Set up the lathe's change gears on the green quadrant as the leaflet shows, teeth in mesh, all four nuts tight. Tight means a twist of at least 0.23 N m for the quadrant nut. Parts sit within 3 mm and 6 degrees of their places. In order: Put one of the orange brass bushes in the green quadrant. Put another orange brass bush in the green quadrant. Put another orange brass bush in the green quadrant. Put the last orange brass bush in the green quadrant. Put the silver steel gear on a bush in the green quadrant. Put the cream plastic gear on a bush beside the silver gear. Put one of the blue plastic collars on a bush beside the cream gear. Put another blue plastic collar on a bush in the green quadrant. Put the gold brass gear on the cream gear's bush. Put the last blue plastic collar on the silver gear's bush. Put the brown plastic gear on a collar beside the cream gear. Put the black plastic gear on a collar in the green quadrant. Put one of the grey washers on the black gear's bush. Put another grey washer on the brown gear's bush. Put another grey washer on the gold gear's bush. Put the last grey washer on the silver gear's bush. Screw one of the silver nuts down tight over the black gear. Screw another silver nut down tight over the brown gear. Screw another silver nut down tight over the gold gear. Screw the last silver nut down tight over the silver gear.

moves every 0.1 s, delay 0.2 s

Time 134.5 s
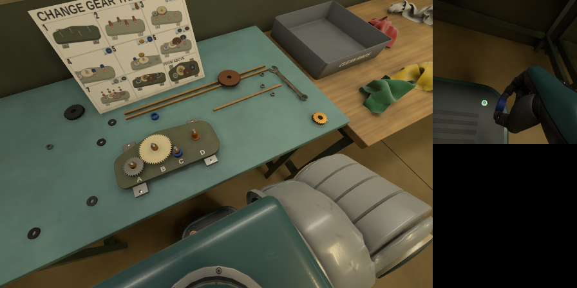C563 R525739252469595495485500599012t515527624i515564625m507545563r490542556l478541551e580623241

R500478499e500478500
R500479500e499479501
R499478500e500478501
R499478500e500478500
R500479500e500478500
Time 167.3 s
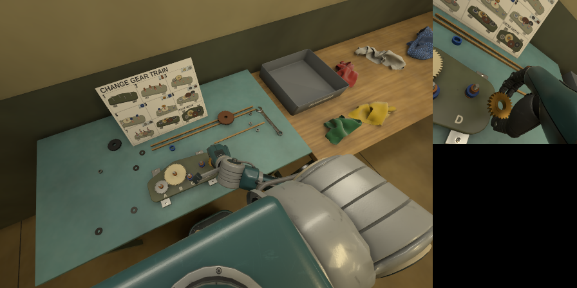C563 R492667310496600507469492595044t515516624i524574625m507575625r490542556l478542551e585619261

R443498485501494501500e453522503
R443499484501495501500e451519501
R445501484501496501500
R456505487501497500500
R471508490500498500500
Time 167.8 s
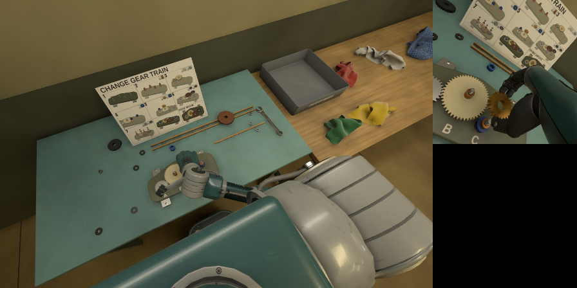C563 R463667303494599509460489591044t515516624i524574625m507575625r490542556l478542551e560632261

R486507494t501523496i500489498m499491497
hold
hold
hold
R499502499501500499500
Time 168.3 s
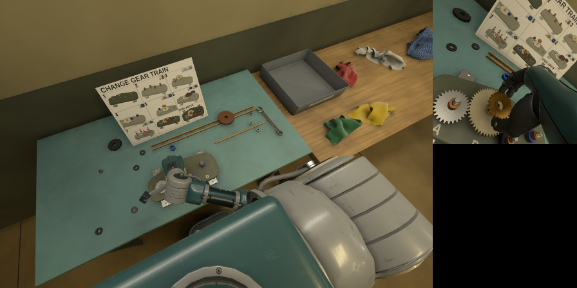C563 R453670300494599509458489590044t515516624i524574625m506575625r490542556l478542551e548636259

R499506500501500497500
R499508500
R499507500
R500504499
hold
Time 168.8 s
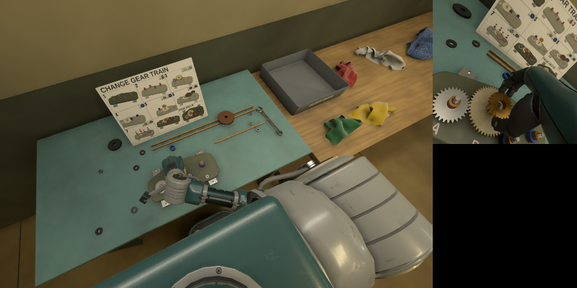C563 R453672301497599510457490590044t515516624i525574625m506575625r490542556l478542551e547636259

hold
hold
R499500498
R499502498499500499500
R498505498498500499500
R498505499t503523495
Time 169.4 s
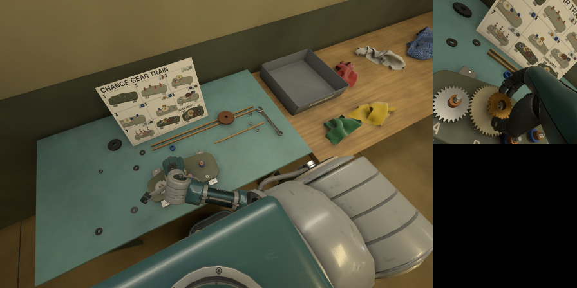C563 R453673300497599510457490590044t515516624i525574625m506575625r490542556l478542551e547636259

R499503499
R500502499
hold
R500501499
R499500500
R499501501
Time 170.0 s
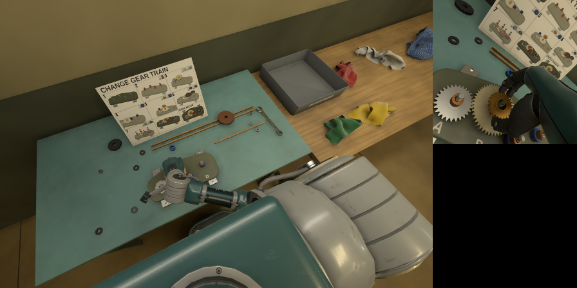C563 R452675300497600508457492590044t515516624i525574625m506575625r490542556l478542551e546636259

R498501502
hold
R499500501
R498499501497501499500
R498499501494501497500
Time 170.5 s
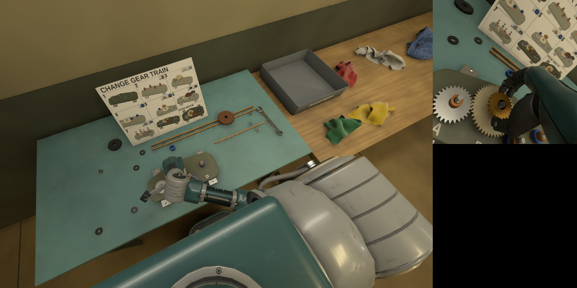C563 R452675301498600508457492590044t515516624i525574625m506575625r490542556l478542551e546636259

R498500501493500497500
R499501500493499497500
R500501499495500498500
R500501498
hold
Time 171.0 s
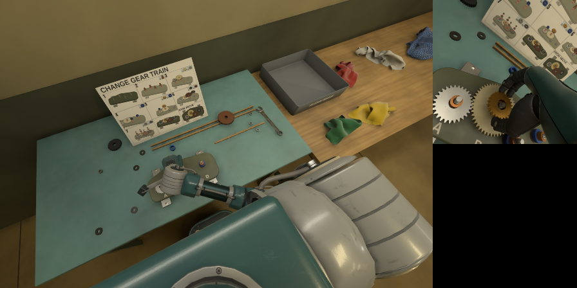C563 R452676301502600497457503590044t515516624i525574625m506575625r490542556l478542551e543636261

hold
hold
hold
hold
R500501498501500501500
R501502498501499502500
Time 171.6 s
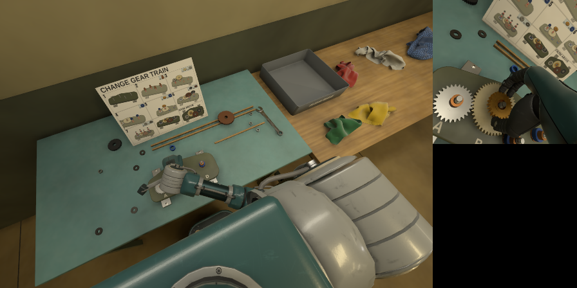C563 R452676301502600497458504591044t515516624i525574625m506575625r490542556l478542551e542636261

R501503498501499502500
R500503498
hold
hold
R500500499
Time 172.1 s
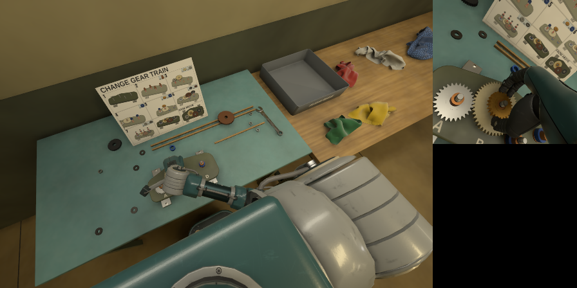C563 R452677301500600498457502590044t515516624i525575625m506575625r490542556l478542551e544636261

hold
hold
hold
Rt501511498i499494499m500495499
Rt500501500i500499500m500499500
Rt500499500i500501500m500501500
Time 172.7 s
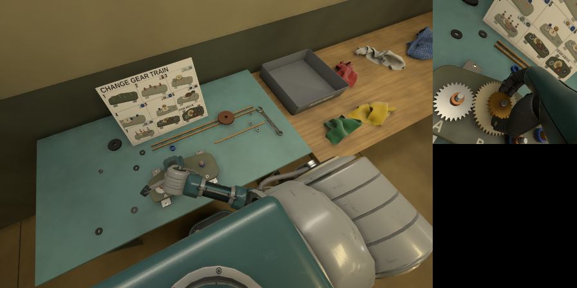C563 R452678301500600498457502590044t515516624i525575625m506575625r490542556l478542551e544636261

Rt500499500i500502500m500502500
Rt500499500i500502500m500502500
R499500498t500498500i500503500m500503500
Rt500495500i500506500m500505500r500500503l500499502
Rt500497500i499505500r500499504l501497503
Rr501497504l501498505
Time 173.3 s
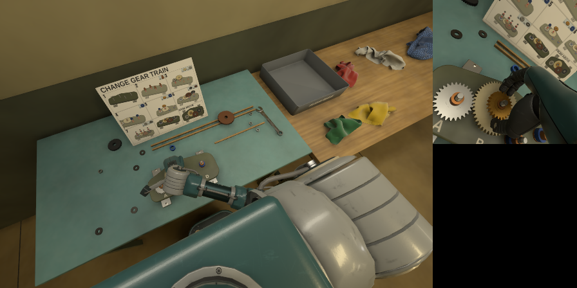C563 R452678301500600498457502590050t515513624i525578626m506578625r490542556l478542551e544636261

Rr500499505l500499503
Rr500500504l500500502
R500499499r500501503l500500502
R500494499t500501500r500500502
R500486499r500500502l501500502
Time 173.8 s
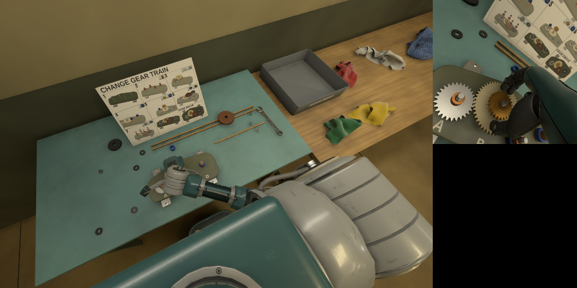C563 R452678301500600498457502590057t515510624i524583625m506582625r490540563l478539556e544636261

R499477499
R498470499
R499474499l500500501
R499487499
hold
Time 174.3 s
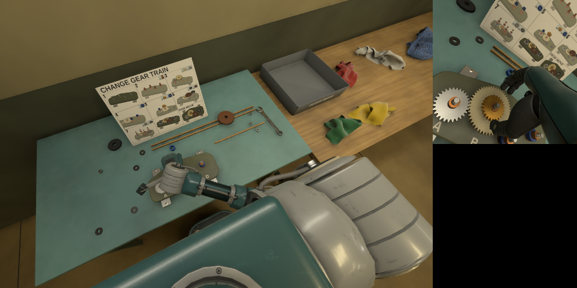C563 R452669301500600498457502590057t515511624i524583625m506582625r490541566l479539559e543636261

hold
hold
hold
R496501512500502500500t500505500i500495500m500495500e499497522
R494502525500504500500e495495531
R494504530500510500500t500505500i500495500m500495500e487497520
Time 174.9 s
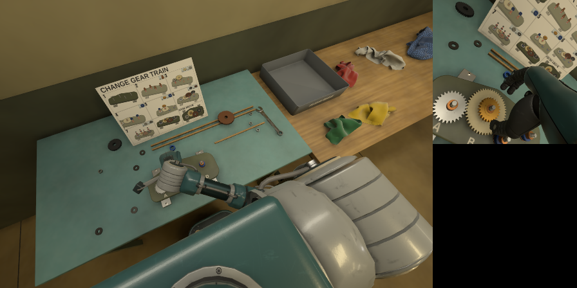C563 R452666301500600498457502590056t515511624i524583626m506582625r490541566l479539560e542636262

R494506524500516500500t500504500i500495500m500496500
R494505517501519500500t500504500
R495504514501520500500t500505500m500498500l500500499
R496505514501519499500t499501500l501500500
R496506515501519499500t500504500i499497500m500498500
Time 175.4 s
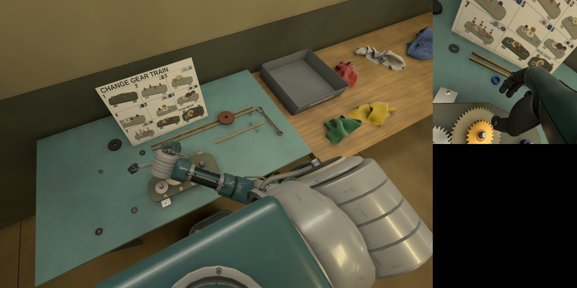C563 R449668314500600498480502598041t516518624i524575626m506575625r490541566l479539560e535635268

R496505514501519500500t500499500i499500500m500500501
R496505513501520500500t500499500i500501500e476497502
R496505512500520500500m500501500e479495512
R496506512500519500500e482493521
R496507512501519499500e483491524
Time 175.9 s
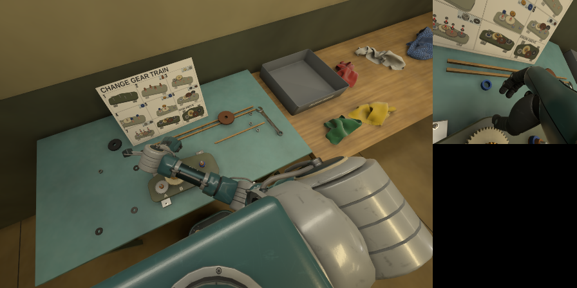C563 R447671322499600499516501599040t515520624i523574626m506574626r490541566l479539559e522635267

R496507512501519499500e482490524
R496507512500520500500e482488524
R496508513500520500500e481487524
R496510514501519500500e480485523
R496513513501518499500e480485521
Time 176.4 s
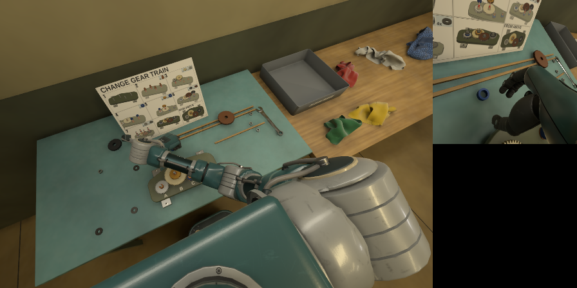C563 R445675329499600499549501587040t515519624i524574626m506575625r490541566l479539559e513630278

R497517511500515500500e481486516
R498520508500511500500e484488511
R499514504500506500500e490492506
hold
hold
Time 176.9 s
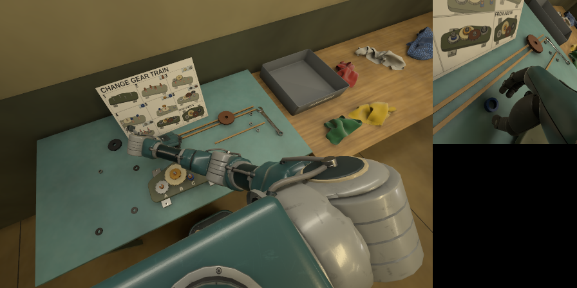C563 R444684335500600500571500571040t515519624i524574626m506575625r490541566l479539559e504623287

hold
hold
R500500499
R499503500t500505500i500494500m500495500
R498507502500499500500e496496504
R497510503t500505500i500494500m500495500e495494507
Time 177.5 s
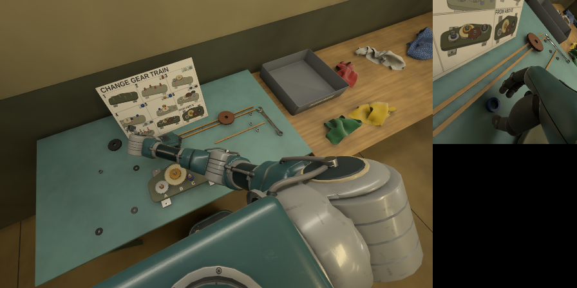C563 R444684335500600500571500571040t515519624i524574626m506575625r490541566l479539559e503623288

R498511502t500504500i500494500m500495500e495495506
R499508501t500504500i500494500m500495500e496497503
Rt500504500i500494500m500495500e498498501
Rt499500500m500495500
Ri500499500m500495500
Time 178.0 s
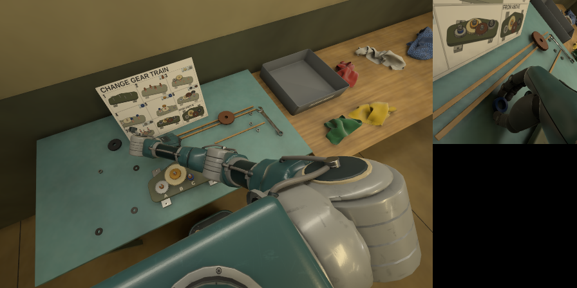C563 R443689337500600500570500571024t515526625i524565626m506566625r490541566l479539559e501621289

Rt501508498i499496499m500498499
Rt502515496i499494498m500497498r500500497l500500498
Rt502516496i499494498
Rt501514497i499493498m500495498r500500497l501500497
Ri499492498m500494498r500500497
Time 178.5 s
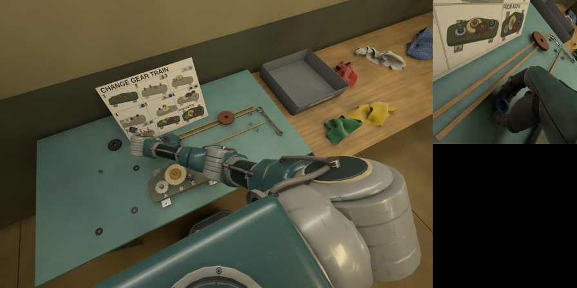C563 R443689337500600500570500571021t515527624i524562626m506564625r490541565l479539559e501621290

Rl501501497
Rr500500497
R500497499
R500491499r500501497l500500498e504499506
R501483496500499500500e509498511
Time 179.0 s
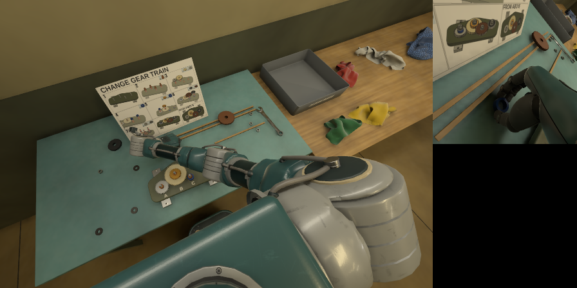C563 R443689337500600500570500571020t515528624i524562626m506564625r490541560l479540555e501621290

R501476493501496500500e514497516
R500475486501491500500t502514496r499501498l500501499e518498514
R499479478501486500500t503515496i498491497m500493497l500501499e519502508
R498484473501483499500t503517495i498490497m500492497
R498489473502482499500t503518495r500501499l500501499
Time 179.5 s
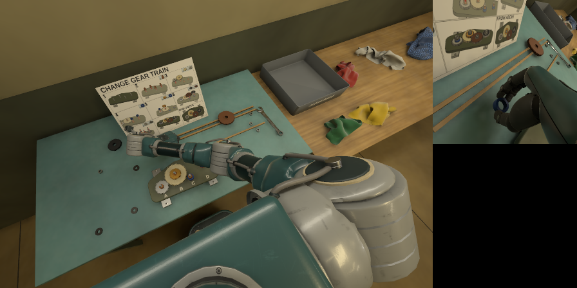C563 R443680334500600501566499575020t515528624i524562626m506564625r490542557l479540552e507620295

R498492476502482499500
R498493477501481500500
R497494478501481500500
R498495478502482499500
R497496478502482499500e511499506
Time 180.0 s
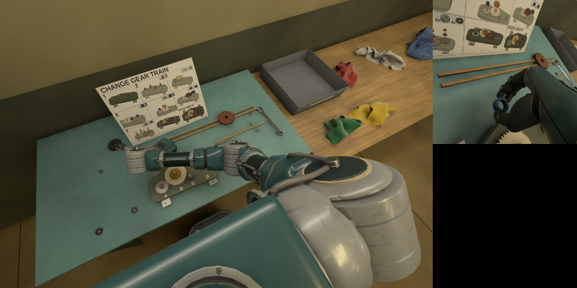C563 R442674322500600504538496592020t515528624i524562626m506563625r490543556l478542551e516623296

R498496479502482500500e512498508
R498496480502482500500e513500504
R499496479502481500500e513502500
R499495478502481499500
R499495478502482499500
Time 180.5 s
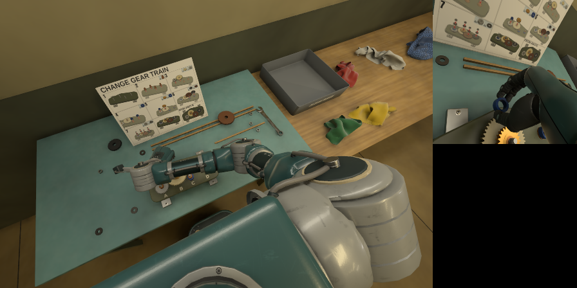C563 R441672311499600508506492600020t515528624i524562626m506563625r490543556l478542551e522623298

R499495478502482500500
R499496476501482500500
R498495473501481500500
R498495471502481499500e504496506
R498497470502484499500e501497504
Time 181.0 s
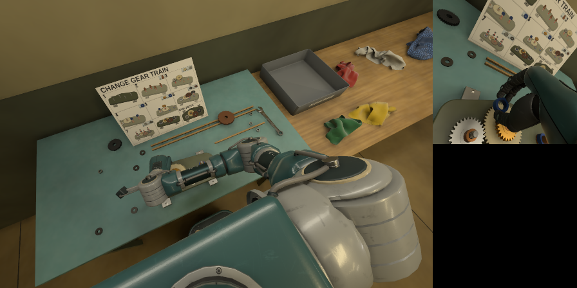C563 R441670300497599510473489596020t515528624i524562626m506563625r490543556l478542551e528623299

R498502472501489500500e498501498
R498505479500494500500
hold
hold
hold
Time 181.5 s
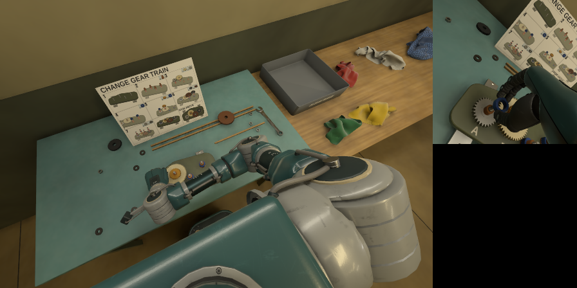C563 R440669287495599512450487586020t515528624i524562626m506563625r490543556l478542551e529622300

hold
hold
R499503497500500503500
R499506496500500505500
R500508496500500504500
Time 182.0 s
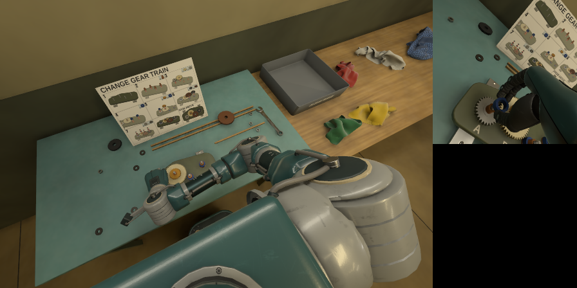C563 R440670287494599511450487586020t515528624i524562626m506563625r490543556l478542551e529622300

R500508497
hold
hold
hold
R500502499
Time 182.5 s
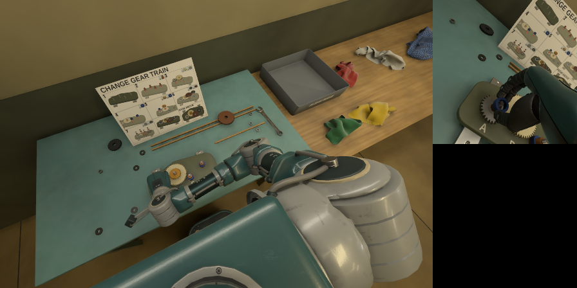C563 R440673286490599511451485586020t515528624i524562626m506563625r490543556l478542551e531624298

R500505500500499500500
R500506500
R500505499
hold
R500503498
R500502499
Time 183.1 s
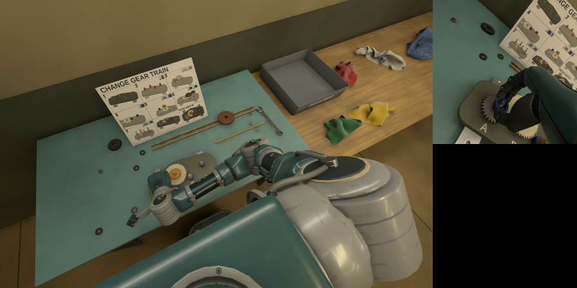C563 R440675286490599511450485585020t515528624i524562626m506563625r490543556l478542551e531624298

hold
R499502500
R498501501
hold
R498501502
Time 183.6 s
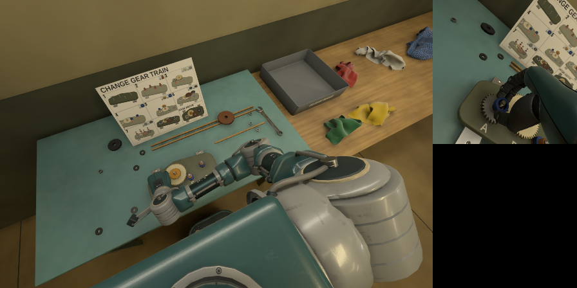C563 R440675286489599511450485585020t515528624i524562626m506563625r490543556l478542551e531624298

R498500501498500499500
R499500501496500497500
R499501501494500496500
R499501500493500496500
R499501499494500497500
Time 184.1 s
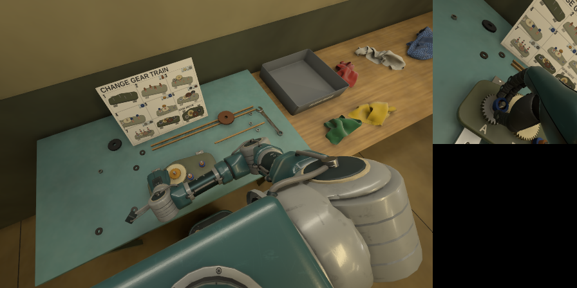C563 R439675287492599508450489586020t515528624i524562626m506563625r490543556l478542551e531623299

R500501498
hold
hold
R500501497501500499500
R500503496
R500505496501501499500
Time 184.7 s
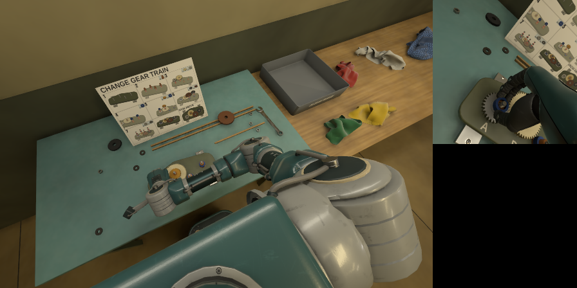C563 R439676287496600500449498586020t516528624i524562626m506563625r490543556l478542551e530623299

R500505497i498489496
R500504497
R500503497
hold
hold
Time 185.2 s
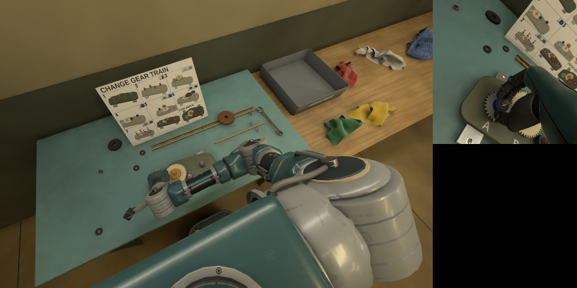C563 R440678286497600501450497587019t515528624i525562626m507564625r490543556l478542551e530624298

R499500499
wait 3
R500500498t502510497i498493498m500495498
Rt500502500i500499500m500499500
R500500497t500499500i500501500m500501500
Rt500499500i500501500m500501500
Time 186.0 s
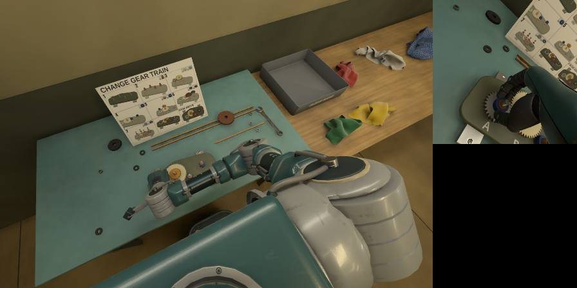C563 R439678287497600501450497587020t515528624i524563626m507564625r490543556l478542551e530624298

Rt500498500i500502500m500502500
R499501498t500497500i500502500m500502500
Rt500496500i499507499m500504499r500499502l500499502
Rt500498500i499505499m500504499r500499504l500499503
Rt500498500m500502500l501497504
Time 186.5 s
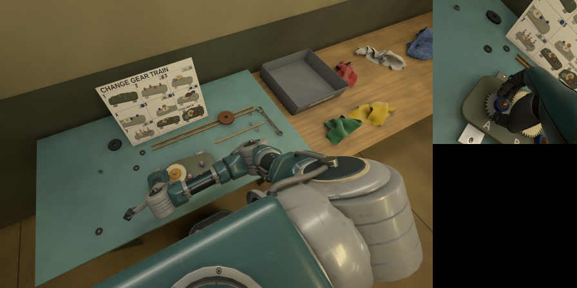C563 R439678286497600501450497587026t515525624i525566626m507568626r490543556l478542551e530624298

Ri499500500r500499506l501499505
R500500499i500499500
R500499499r500499505l500500503
R500495499r500500502
R499487498r500500502l500500502
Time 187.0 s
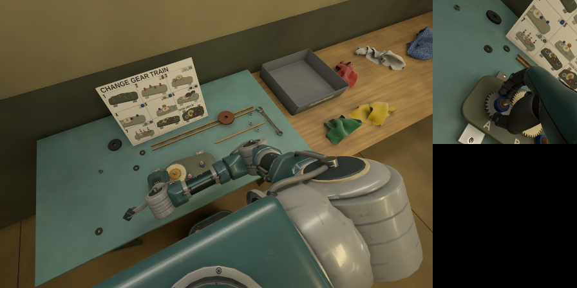C563 R439678286497600501450498587031t515524624i524570625m507570626r490541564l479540558e530624298

R499478498
R499470499t500501500
R500472500e496494509
R500483499
hold
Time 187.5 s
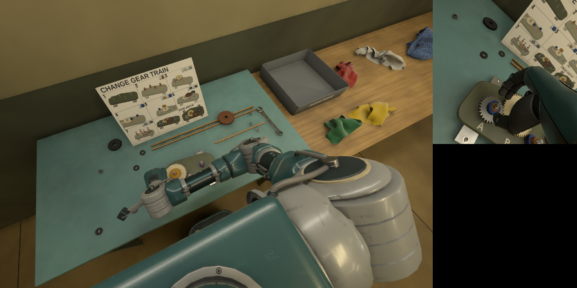C563 R439668286497600501450497587031t515524624i524570625m507570626r490541566l478539560e529623299

hold
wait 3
R499501499
hold
hold
hold
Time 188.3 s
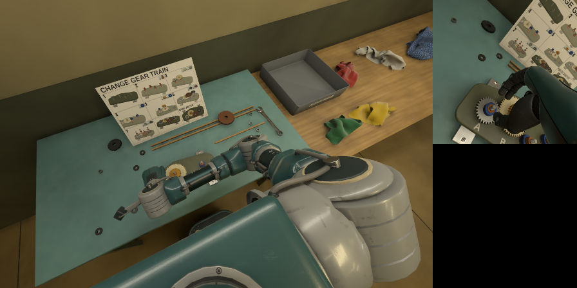C563 R440665286497600501450497587031t515524624i524570625m507570626r490541566l478539560e528622301

R508500511t500495500i500504500m500504500
R518501524t500489500i500510500m500510500
R528501536500503500500t500485500i500515500m500514500
R533501541500505500500t500483500i500517500m500516500e538484516
R535500545500507500500t500483500i500517500m500517500e538481516
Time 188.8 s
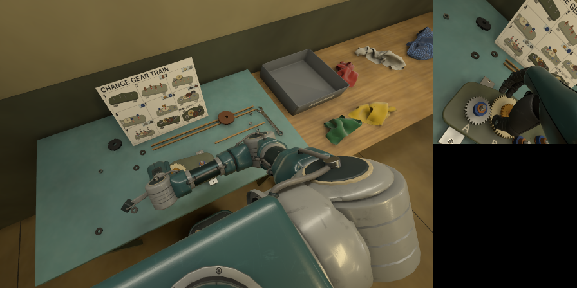C563 R444666293497600501450497587045t515517624i524577625m507577626r490541566l478539560e534620303

R534501546500508499500t500483500i500517500m500517500e537481513
R534502546500509499500t500485498i500514498m500515499e535482510
R534502545500509499500e533482508
R534504544500510500500e530483505
R534507542500511500500e527485503
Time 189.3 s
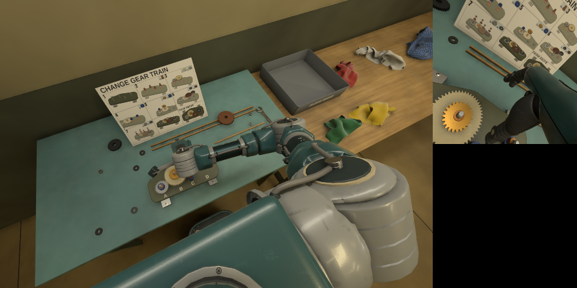C563 R462667317498600501463498593096t515490624i524603625m507604625r490541566l478539560e552612310

R534509542500511499500t500499500e524486502
R533508543500511499500e520487501
R533508544500511499500e518487501
R535509544500511500500e517487501
R536508544500511500500e515487501
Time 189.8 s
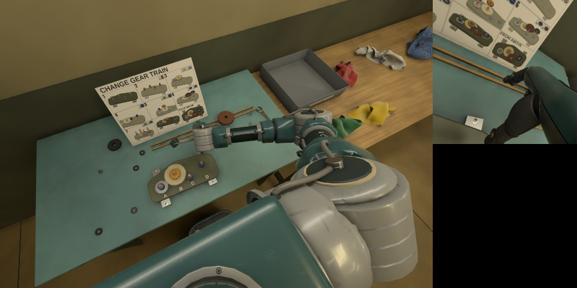C563 R480671340499600501482499598096t515488623i524601626m507606625r490541566l478539560e565604311

R536506544500510499500e513488501
R534506544500509499500e509490502
R533507544500509500500e506492503
R532508543501508500500e503494503
R531510540501506499500e500496503
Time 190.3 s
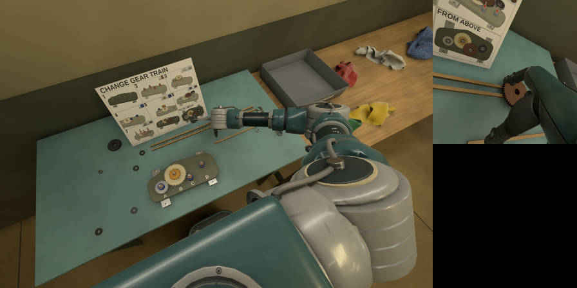C563 R498675364500600500500500600096t515488623i524601626m507606625r490541566l478539560e572598312

R525512531500504499500
R517513520500502500500
R508509508501501500500
R503503501
hold
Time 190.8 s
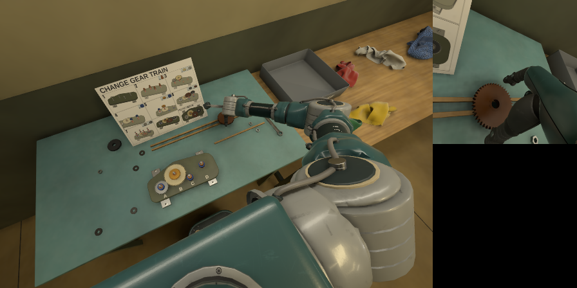C563 R511681380500600499508501600096t515488623i524601626m507606625r490541566l478539560e572596313

hold
hold
hold
R496505500
R494511500500501500500
R495514500
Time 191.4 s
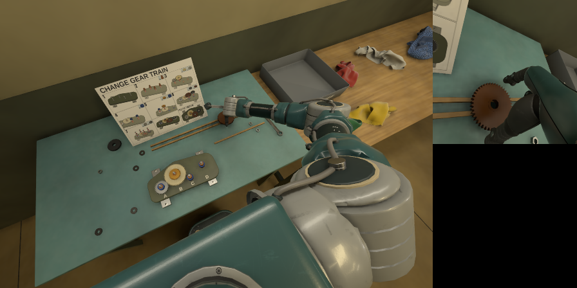C563 R512682381500600500508500600096t515488623i524601626m507606625r490541566l478539560e572597313

R498512499
R499507499
hold
hold
hold
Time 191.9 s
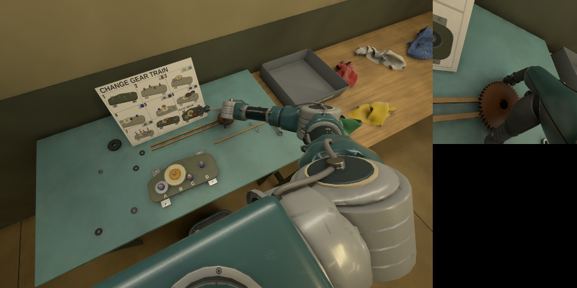C563 R510688381500600500509500600096t515488623i524601626m507606625r490541566l478539560e568600313

hold
hold
R500498499
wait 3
R500499498t500504501i500498499m500494500
hold
R500499497t500504501i500497500m500494501
R500499498t500506500i500495500m500494500
